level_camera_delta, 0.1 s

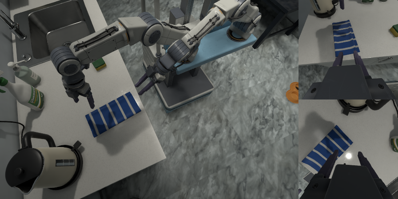R -307 583 239, -19 97 -14, -93 -14 34, 64. L -76 619 318, -67 69 -27, -38 0 93, 34. Camera 1630, -5 92 39, 100 5 0

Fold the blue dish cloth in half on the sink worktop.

R500500500 L457535506498505503494
